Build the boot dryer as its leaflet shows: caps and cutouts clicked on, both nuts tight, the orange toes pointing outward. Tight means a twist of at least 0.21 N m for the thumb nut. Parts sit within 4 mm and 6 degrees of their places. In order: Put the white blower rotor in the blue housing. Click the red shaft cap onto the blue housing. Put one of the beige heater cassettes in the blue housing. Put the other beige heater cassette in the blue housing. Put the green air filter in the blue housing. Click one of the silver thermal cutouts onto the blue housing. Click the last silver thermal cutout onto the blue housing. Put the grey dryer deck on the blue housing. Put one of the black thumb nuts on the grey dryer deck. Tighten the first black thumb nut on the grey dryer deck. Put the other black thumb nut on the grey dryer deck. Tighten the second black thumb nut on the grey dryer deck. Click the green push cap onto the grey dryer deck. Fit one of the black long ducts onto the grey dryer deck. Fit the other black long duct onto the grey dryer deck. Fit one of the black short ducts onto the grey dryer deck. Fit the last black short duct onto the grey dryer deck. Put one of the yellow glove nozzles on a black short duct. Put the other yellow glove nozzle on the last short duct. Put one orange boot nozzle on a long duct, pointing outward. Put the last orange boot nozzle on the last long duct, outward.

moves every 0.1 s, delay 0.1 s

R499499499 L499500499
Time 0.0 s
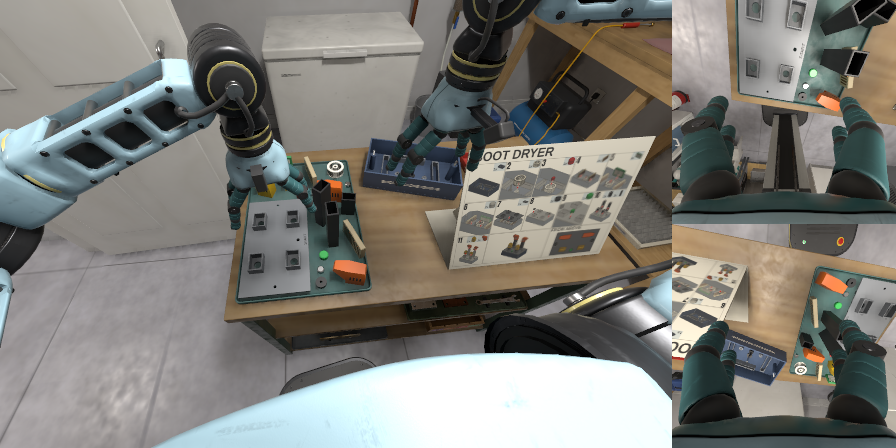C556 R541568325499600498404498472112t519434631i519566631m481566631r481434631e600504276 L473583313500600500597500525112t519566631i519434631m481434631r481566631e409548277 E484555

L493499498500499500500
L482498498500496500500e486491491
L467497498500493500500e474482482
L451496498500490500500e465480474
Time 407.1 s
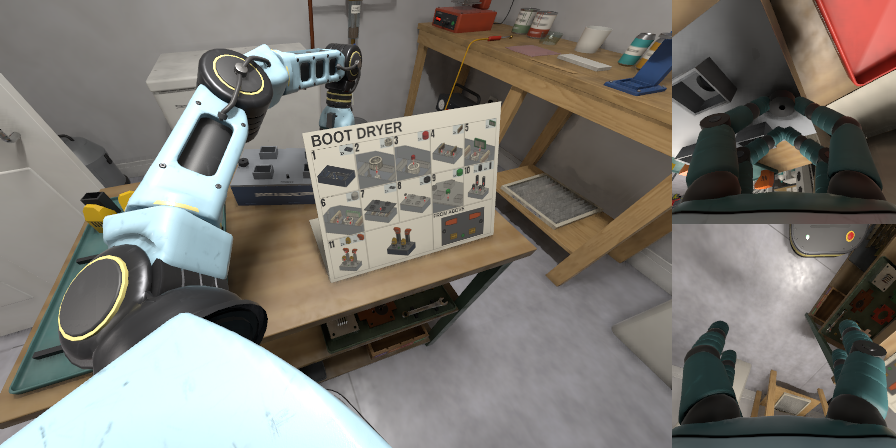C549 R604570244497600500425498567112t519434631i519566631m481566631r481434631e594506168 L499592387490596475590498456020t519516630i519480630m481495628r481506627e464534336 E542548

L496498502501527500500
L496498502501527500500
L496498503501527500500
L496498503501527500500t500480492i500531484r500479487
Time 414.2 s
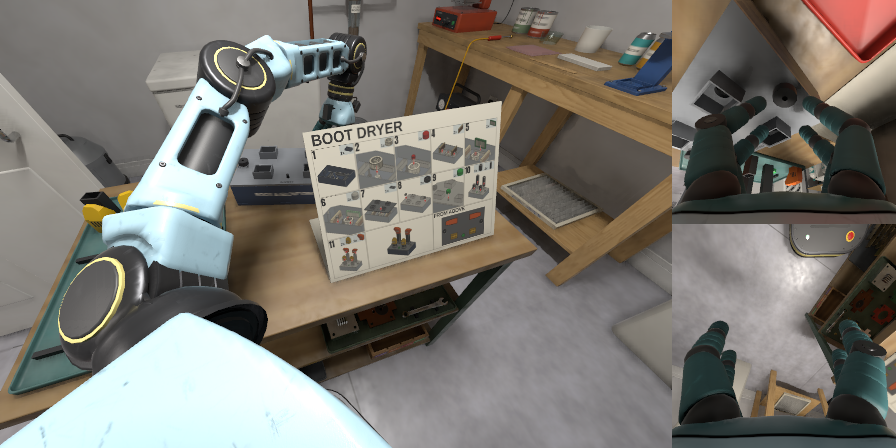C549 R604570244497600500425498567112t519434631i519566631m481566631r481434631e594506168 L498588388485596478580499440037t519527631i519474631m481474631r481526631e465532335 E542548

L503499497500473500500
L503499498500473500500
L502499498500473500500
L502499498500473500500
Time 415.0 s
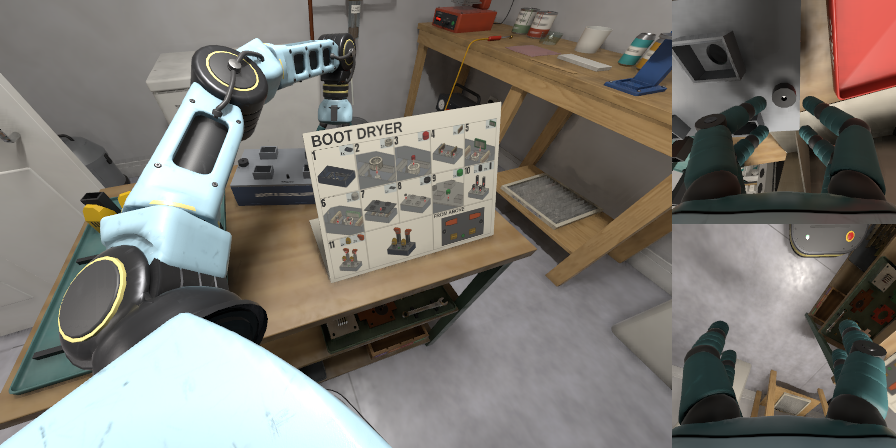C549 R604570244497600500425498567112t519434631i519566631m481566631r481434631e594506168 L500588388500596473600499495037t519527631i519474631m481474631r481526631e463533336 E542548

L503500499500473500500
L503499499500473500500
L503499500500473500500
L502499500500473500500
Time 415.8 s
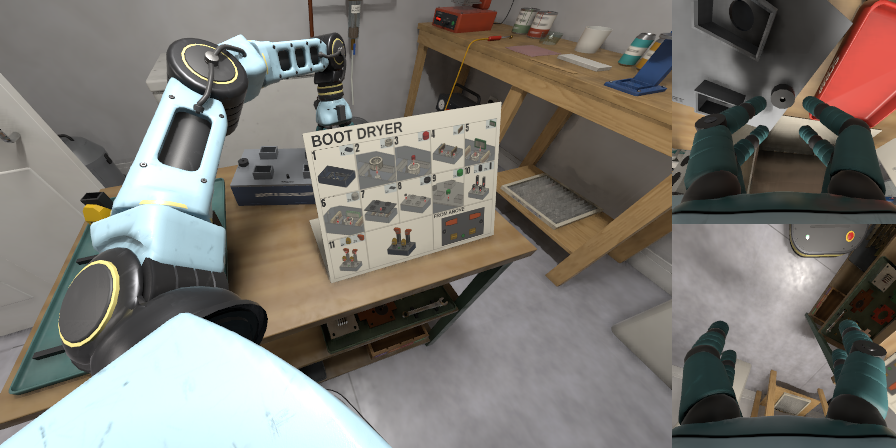C549 R604570244497600500425498567112t519434631i519566631m481566631r481434631e594506168 L503588388513596477588499548037t519527631i519474631m481474631r481526631e457531335 E542548

L502499500500473500500
L502499500500473500500e486499498
L501499501500473500500e486499498
L501499501500474499500e487499498
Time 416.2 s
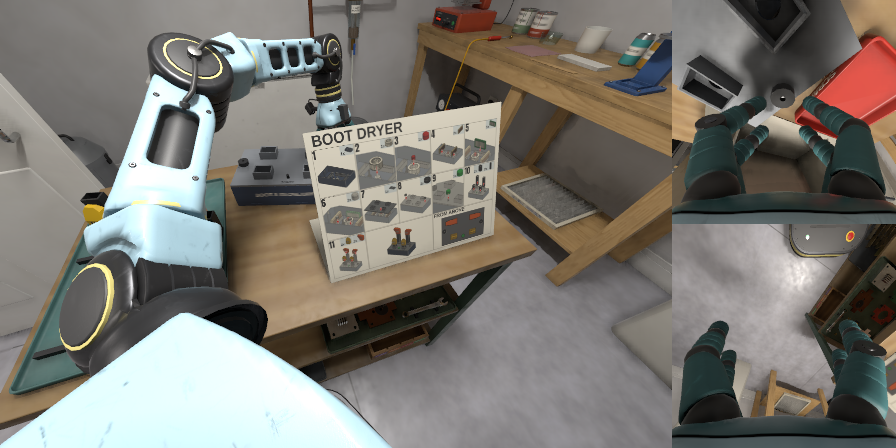C549 R604570244497600500425498567112t519434631i519566631m481566631r481434631e594506168 L504588389520597483567500574037t519527631i519474631m481474631r481526631e452530334 E542548

L501499502500474499500
L501499501500474500500
L501499501500473500500
L501499502500473500500
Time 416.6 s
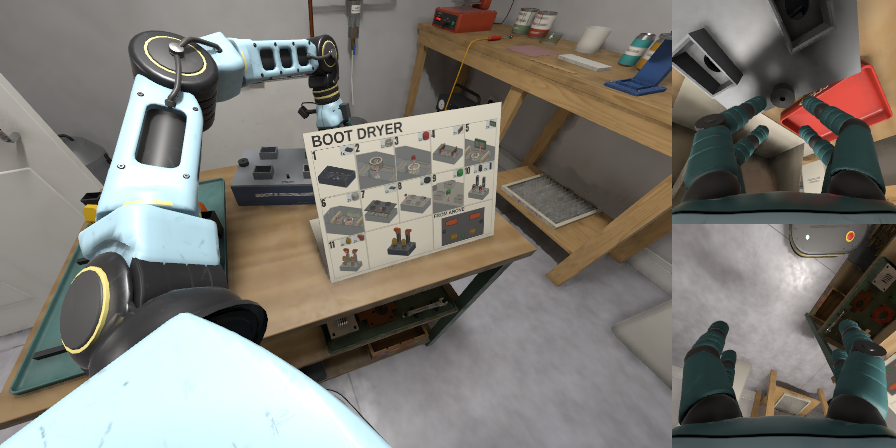C549 R604570244497600500425498567112t519434631i519566631m481566631r481434631e594506168 L504588390524596489544499590037t519527631i519474631m481474631r481526631e448529333 E542548

L500499502500473500500
L500499502500473500500
L500499502500473500500
L500500502500473500500
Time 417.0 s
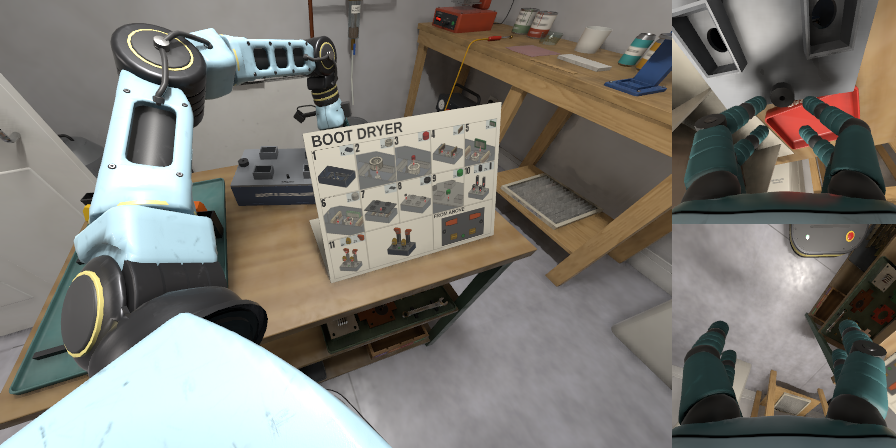C549 R604570244497600500425498567112t519434631i519566631m481566631r481434631e594506168 L505588392526596496516499599037t519527631i519474631m481474631r481526631e446527332 E542548

L500499502501473500500
L499499502500473500500
L499499502500473500500
L498499502500474500500
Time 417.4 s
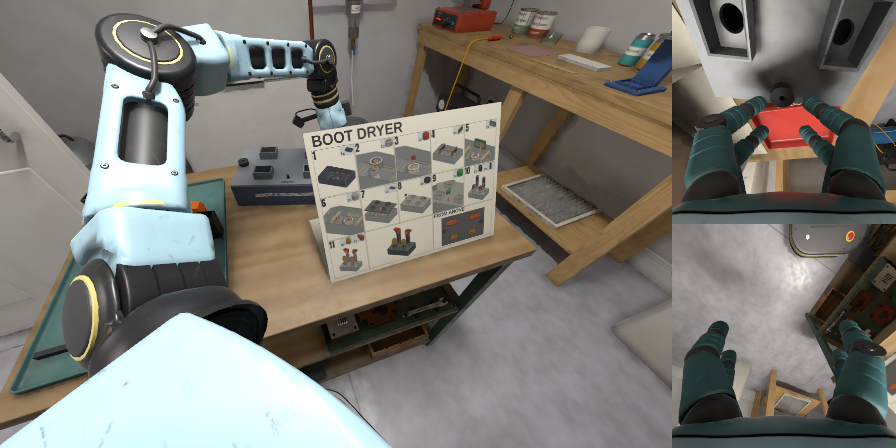C549 R604570244497600500425498567112t519434631i519566631m481566631r481434631e594506168 L505588393526597504486499599037t519527631i519474631m481474631r481526631e444525331 E542548

L498499502500474500500e499495497
L498499502501474500500
L498499502500473500500
L498499502500473500500
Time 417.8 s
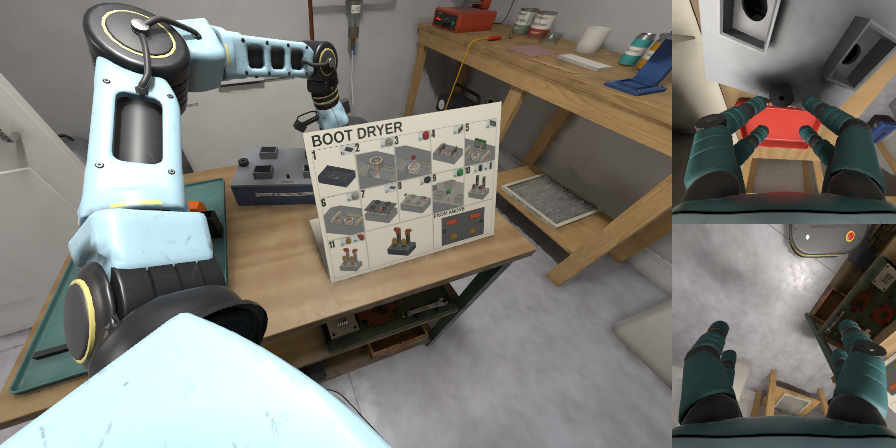C549 R604570244497600500425498567112t519434631i519566631m481566631r481434631e594506168 L504588394524596512459499591037t519527631i519474631m481474631r481526631e443523329 E542548

L498500501500473500500
L498499501500473500500
L498500501500473500500
L498500501500473500500
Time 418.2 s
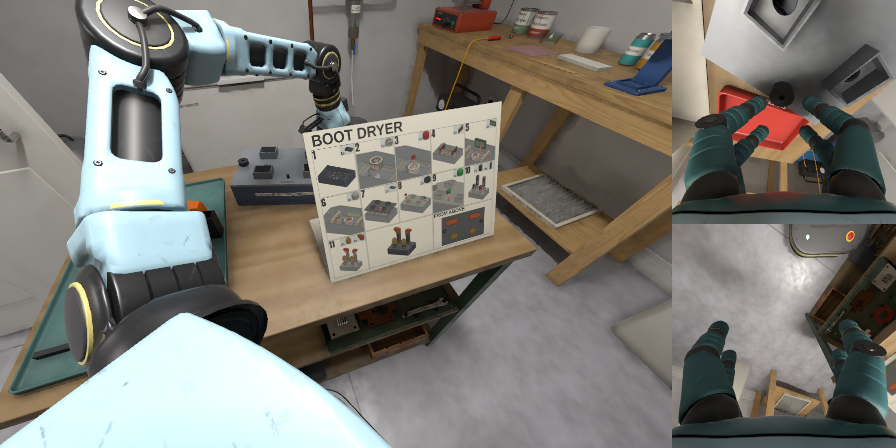C549 R604570244497600500425498567112t519434631i519566631m481566631r481434631e594506168 L503588395519596518434499575037t519527631i519474631m481474631r481526631e444520328 E542548

L497501501500473500500
L497503501500473500500
L496505500500474500500e507498500
L496506500500474500500e506500502
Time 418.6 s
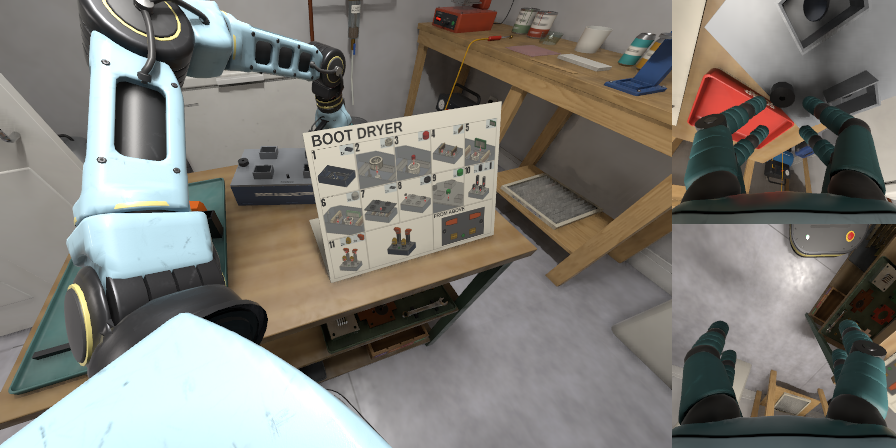C549 R604570244497600500425498567112t519434631i519566631m481566631r481434631e594506168 L502589396513597522415500553037t519527631i519474631m481474631r481526631e447516327 E542548

L496506500500474501500e506502503
L496505500500473500500e506503503
L497504500501473500500e506503503
L497503499501474500500e504505504
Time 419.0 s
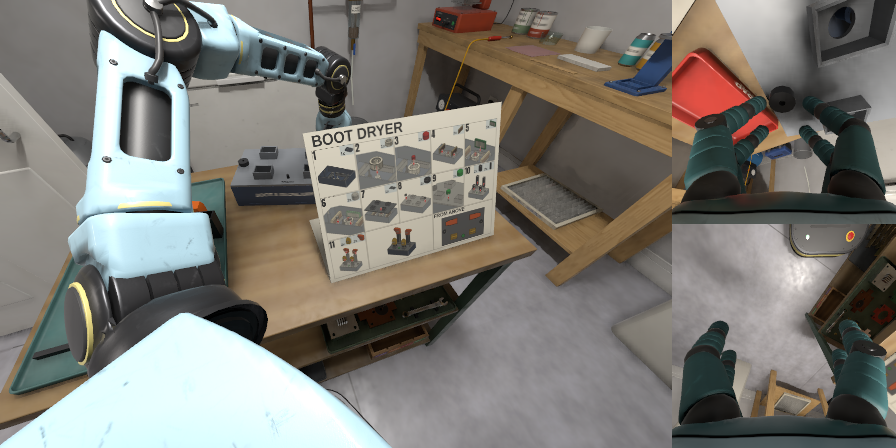C549 R604570244497600500425498567112t519434631i519566631m481566631r481434631e594506168 L501591397506597525404499526037t519527631i519474631m481474631r481526631e449516327 E542548

L498502499500481500500e503505503
L498501499500489500500
hold
L499499499
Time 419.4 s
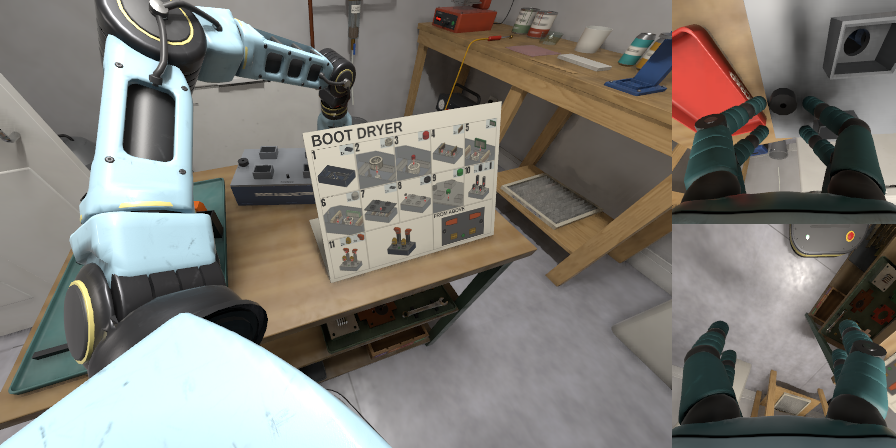C549 R604570244497600500425498567112t519434631i519566631m481566631r481434631e594506168 L500592397501597526400499507037t519527631i519474631m481474631r481526631e449517328 E542548

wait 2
Lt500497499i500503499m500502500r500497499
L500499498t500493498i500510498m500509498r500490498
Lt500497499i500504499m500503499r500496499
Lt500494499i500510498m500510498r500490498
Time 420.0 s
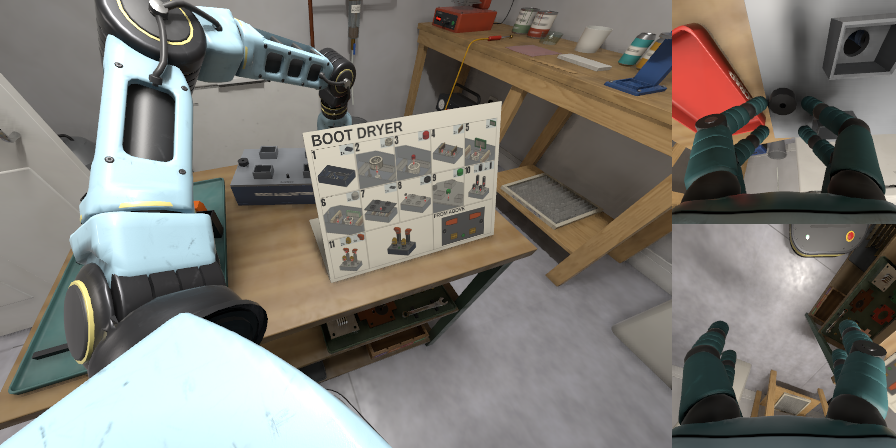C549 R604570244497600500425498567112t519434631i519566631m481566631r481434631e594506168 L500592397501597526400499506031t519524631i519477630m481476630r481523630e449517328 E542548

Lt500501501i500498501m500498501r500503501
Lt500497501m500502501r500498501
Lt500502501m500501502r500499502
Lr500497501
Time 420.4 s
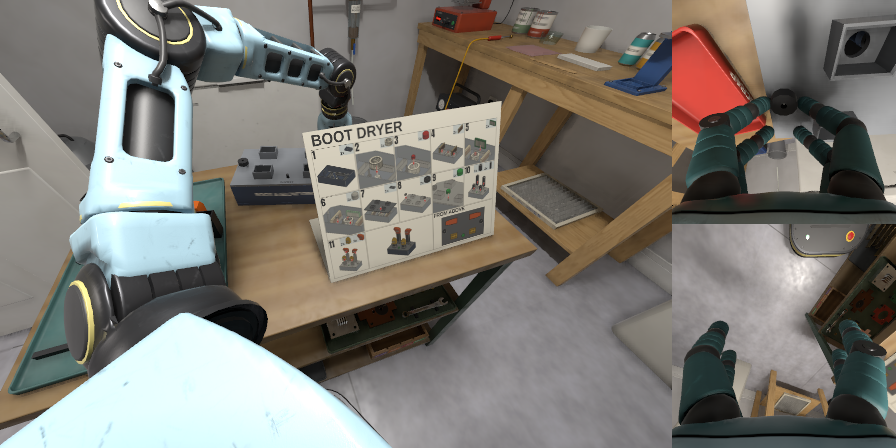C549 R604570244497600500425498567112t519434631i519566631m481566631r481434631e594506168 L500592396501597526400499506026t519521630i519479630m481481630r481519630e449517328 E542548

Lm500504500r500496500
Lm500505500r500495500
Lm500505500r500495500
Lm500505500r500495500
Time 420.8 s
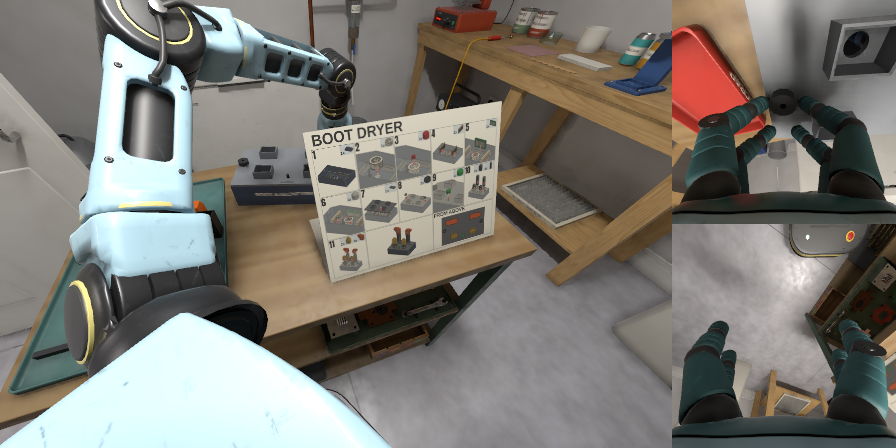C549 R604570244497600500425498567112t519434631i519566631m481566631r481434631e594506168 L500592396501597526400499506029t519523631i519477631m481484631r481516631e449517328 E542548

Li500501500m500502500r500498500
Lt500494499i500509498m500507497r500493497
Lt500495500i500505500m500502500r500498500
Li500499500
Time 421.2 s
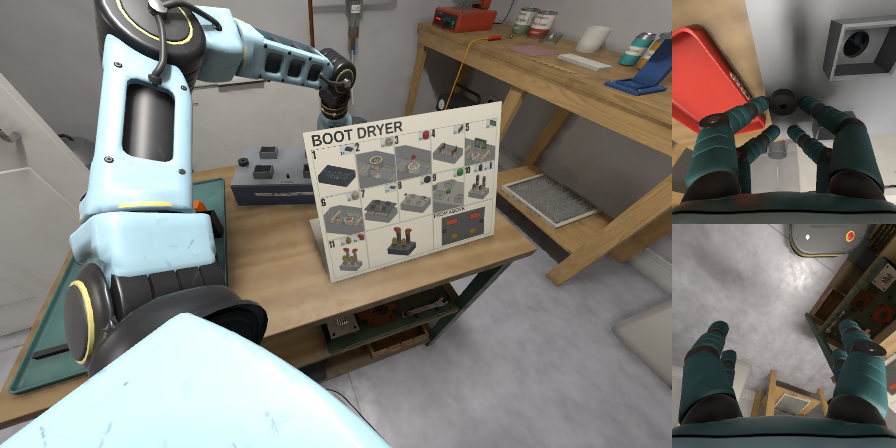C549 R604570244497600500425498567112t519434631i519566631m481566631r481434631e594506168 L500592396501597526400499506027t519522631i519478631m481488631r481511631e449517328 E542548

L499500499500501500500t500499500i500503499m500501500r500499500
L500500499500508500500t500494497i500512496m500508496r500492496
L501500499500516500500t500490496i500520493m500515492r500485492
L502500499500522500500t500489496i500521492m500515492r500484492
